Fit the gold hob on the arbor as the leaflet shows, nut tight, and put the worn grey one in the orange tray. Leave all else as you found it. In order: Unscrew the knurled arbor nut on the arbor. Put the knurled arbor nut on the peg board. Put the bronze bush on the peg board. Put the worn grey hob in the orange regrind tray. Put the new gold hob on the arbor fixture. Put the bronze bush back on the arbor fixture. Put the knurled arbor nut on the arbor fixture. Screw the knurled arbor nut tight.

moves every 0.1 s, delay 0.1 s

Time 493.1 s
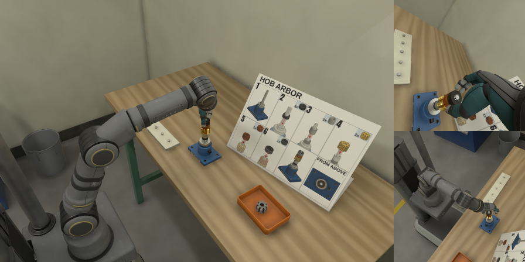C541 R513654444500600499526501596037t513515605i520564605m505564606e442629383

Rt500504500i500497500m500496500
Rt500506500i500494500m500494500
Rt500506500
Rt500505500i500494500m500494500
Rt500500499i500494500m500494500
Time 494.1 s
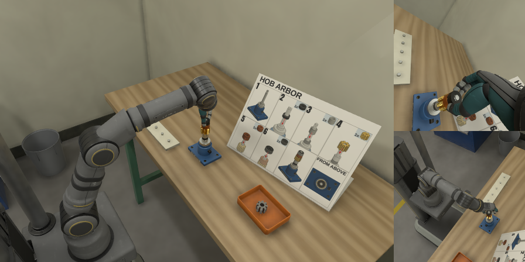C541 R513655444499600499526501596024t513520604i520556605m505557606e442629383

Rt500508498
Rt500506499m500497499
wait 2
R501500499500503501500i500497500
R501500499500506501500
R500500499500512500500
R500499499500516500500
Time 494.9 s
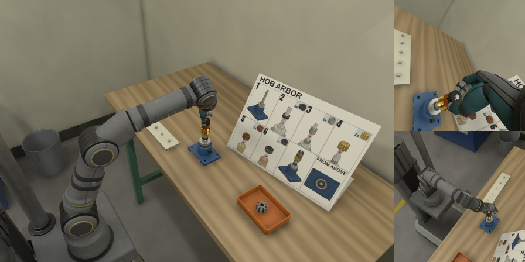C541 R513655443499600499529501596024t513520605i520557606m506557606e442629383

R500500499500520500500
R500500499500522500500
R500500500500523500500
R500500499500524500500
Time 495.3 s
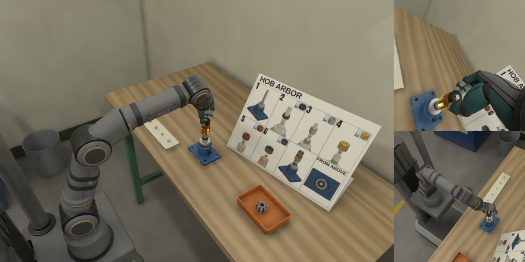C541 R513655443498600499548501588024t512520604i520557606m506558606e437627382

R500500500500524500500t501507499i499497499m500495499
R501500500500524500500t502506499
R501500500500524500500t502506499m499495498
R501500500500524500500t502507499i500496499m499494498
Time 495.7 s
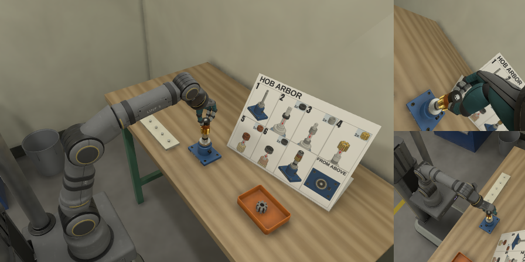C541 R513655443498600500570501571024t512521604i520557606m506558606e433626381

R500500499500524500500t501506499i500497499m499496498
R500500499500524500500m500496499
R501500499500524500500
R501500499499524500500
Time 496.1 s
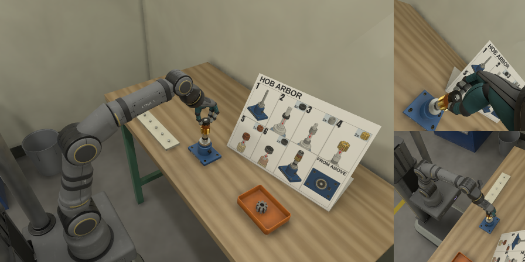C541 R513655443498600501587501549024t513520605i521557605m505557605e431626382

R501500499499524500500t501507498i499496499m500495498
R500500499500524500500t501506499
R500500499500524500500m500496499
R499499499500524500500i499497499
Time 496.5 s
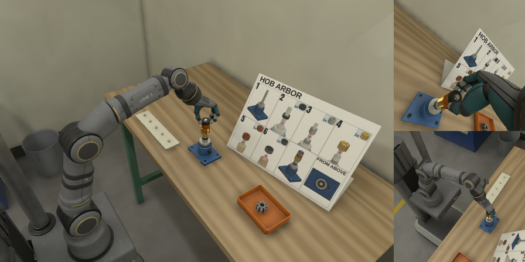C541 R513655443498600500597502523024t513520604i520557605m505557605e431626384

R500499500500524500500t500507499
R500499500500524500500i499496499m499495498
R500500500500524500500t500508498i499495499m499494498
R501500499500524500500t501505499i500496500m500495499
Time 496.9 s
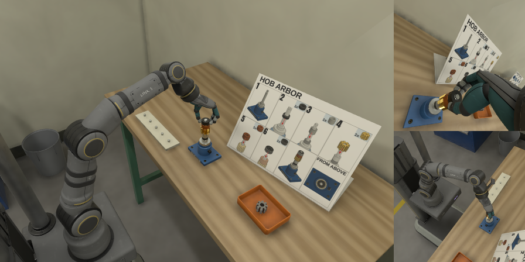C541 R513655443499600501600501495024t513521605i520557605m505558606e433627388

R501500499500523500500
R501500499500521500500i500496499
R500500500500517500500t500506499i499497499
R500500500500512500500
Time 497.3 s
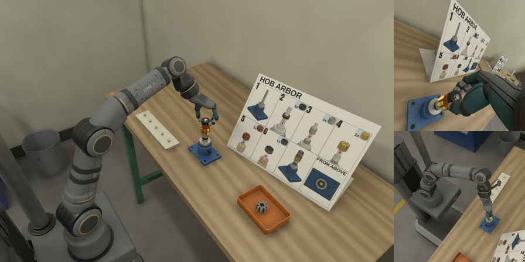C541 R513655443499600502595501468024t513520605i521556606m506557606e436630394

R500500500500507500500
hold
hold
hold
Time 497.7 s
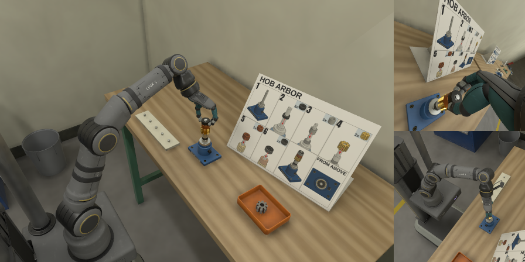C541 R513655443499600502591501458024t512520605i520557605m506557606e438632396

hold
Rt501503499i500499499m500498499
Rt500499500i500499500m500499500
Ri500501500m500501500
Rt500498500i500502500m500502500
Rt500498500i500503500m500502500
Rt500497500i500503500m500503500
R500499499t500496500i500505500m500506499
Rm500504499
hold
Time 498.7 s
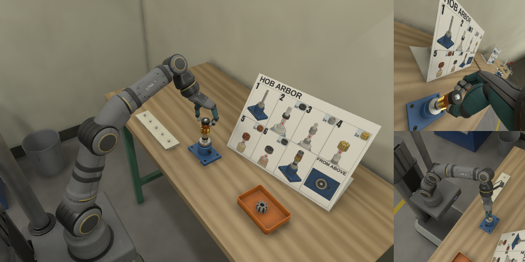C541 R513655443499600502591501458034t512516605i520562605m506563606e438632396

hold
R501500500500499500500
R501500500500496500500
R500500500500491500500
R500499499500486500500
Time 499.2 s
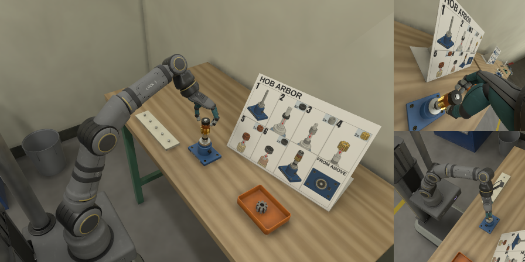C541 R513655443499600502591501459037t512514605i520564605m506564605e438632396

R500499499500482500500
R500499499500479500500
R500500499500477500500
R501500499500476500500
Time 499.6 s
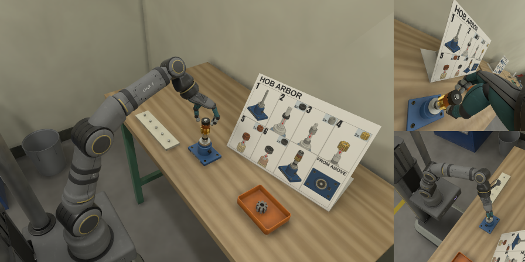C541 R513654443499600501597501477037t512514605i520564605m506564605e435629392

R501500499500476500500
R502499500500476500500
R501499500500476500500
R501499500500476500500
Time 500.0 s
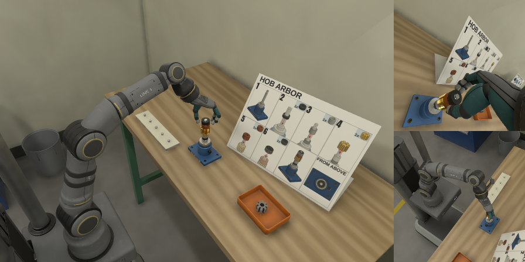C541 R513655443499600500600501504037t512514605i520564605m506564605e432627386

R501500500501476500500
R501499500501476500500
R501500500501476500500
R501499500500476500500
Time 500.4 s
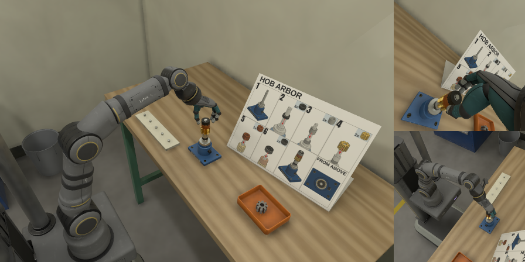C541 R513654443499600500595501532037t512514605i520564605m506564605e431626383

R501499499500476500500
R500499499500476500500
R501500499500476500500
R501500500500476500500
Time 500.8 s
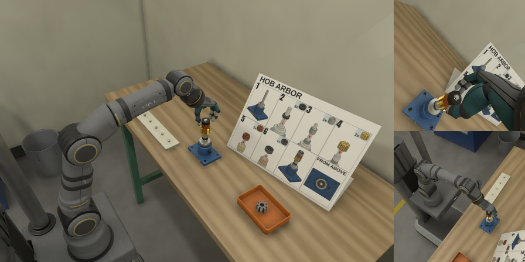C541 R513654443499600500582501557037t512514605i520564605m506564605e431626382

R501500500500476500500
R500501500500476501500
R500501499500476501500
R500500499500476500500
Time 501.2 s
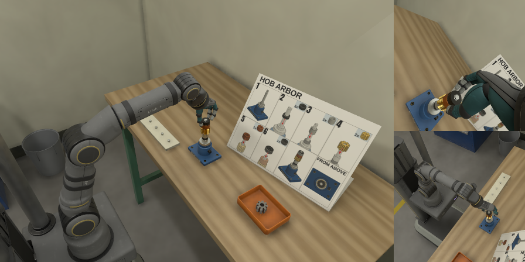C541 R513654443499600499563501578037t512514605i520564605m506564605e434626382

R500500500500477500500
R500500500500479500500
R501500500500482500500
R501500500500485500500
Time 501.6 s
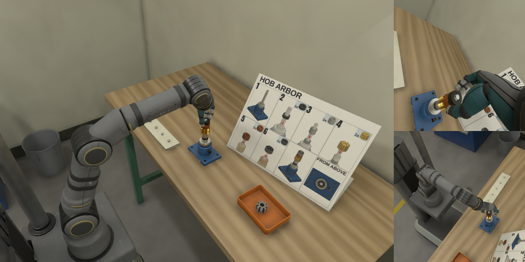C541 R513654443499600499540501592037t512514605i520564605m506564605e439628382

R501500499500490500500
R501500500
hold
hold
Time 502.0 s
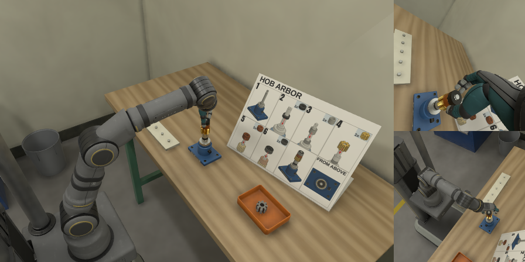C541 R513655443500600499526501596037t512514605i520564605m506564605e442629383

Rt501506500i500495500m500495500
hold
Rt500506500i500495500m500495500
Rt500505500i500495500m500495500
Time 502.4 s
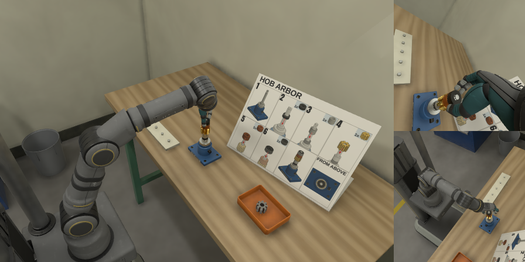C541 R513654444499600499526501596030t513518605i520560605m506561605e442629383

Rt500499500i500495500m500495500
Rt500499500i500497500m500495500
Rt500504499m500499499
R500500499t501510498i499498499m499499499
Rt501512498i499497499m499498499
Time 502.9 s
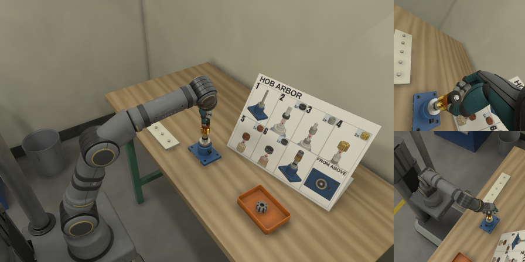C541 R513654444499600499526501596026t512518605i521557606m506556606e442629383

Ri499496499m500497499
Rt501509498i499495499m500496499
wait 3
R500500500500503501500
R500500500500507501500
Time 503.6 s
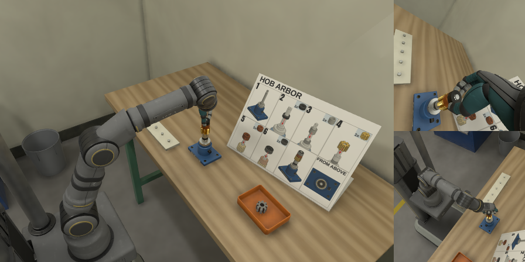C541 R513654443499600499526501596024t512521604i520557605m505557605e442629383

R500500500500512500500
R501500500500516500500
R501500500500519500500
R501499500500522500500
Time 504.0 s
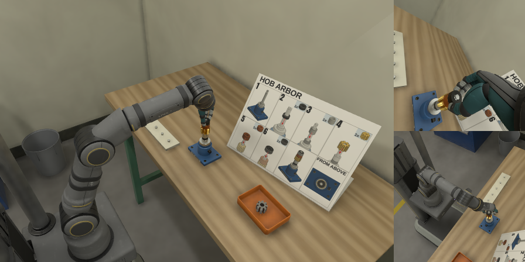C541 R513655443499600499539501592024t512520604i520557605m505557605e440628383

R500500501500523500500
R500500501500524500500
R500500500500524500500
R500500500500524500500
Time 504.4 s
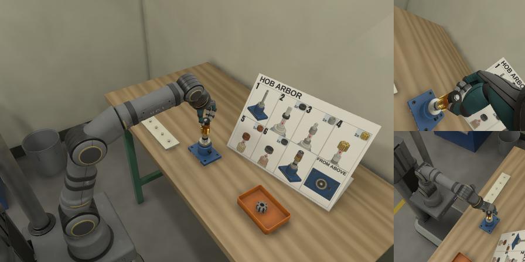C541 R513655443498600500562501578024t511520604i520557605m505557605e435627382

R500500500500524499500
R500500500500524500500
R500500500500524500500
R501500500500524500500
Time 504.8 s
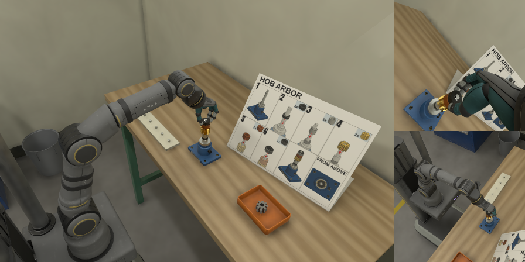C541 R513655443498600500582501558024t511520604i520557605m505557605e431626382

R501500500500524500500
R500500500500524500500
R500500500500524500500t503509499
R500500500500524500500
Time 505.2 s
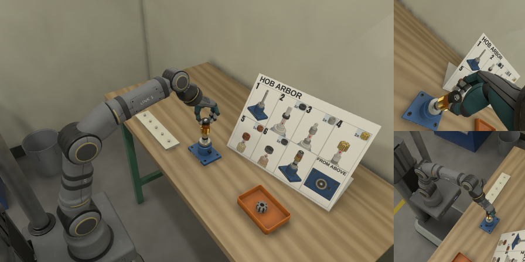C541 R513655443498600501594501533024t511520604i520557605m505557605e431626383

R500500501500524500500
R500500501500524500500
R500500501500524500500
R501500500500524500500
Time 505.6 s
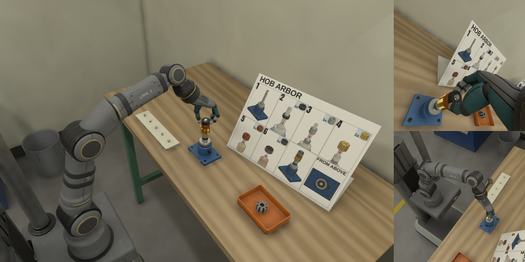C541 R513655443499600501600501505024t512521605i520557605m505557605e432627386

R500500500499524500500
R500500500499524500500
R500500500500523500500
R500501500500521500500
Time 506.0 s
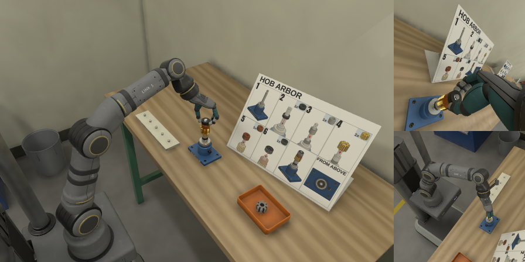C541 R513654443499600501597501477024t512521605i520557606m505557605e435629391

R501500499500517500500
R500500499500513501500
hold
hold
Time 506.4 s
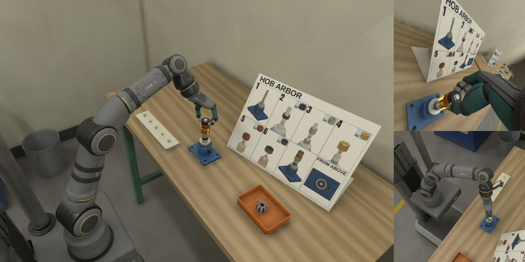C541 R513655443499600501591501459024t512521605i520557606m505557605e438631396

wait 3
Rt501504499i500497499m500498499
Rt499500500i500499500m500499500
Rt500499500i500501500m500501500
Rt500498500i500502500m500502500
Rt500498500i500502500m500503500
R501500500t500497500i500503500m500503500
Rt500495500i500505500m500505500
hold
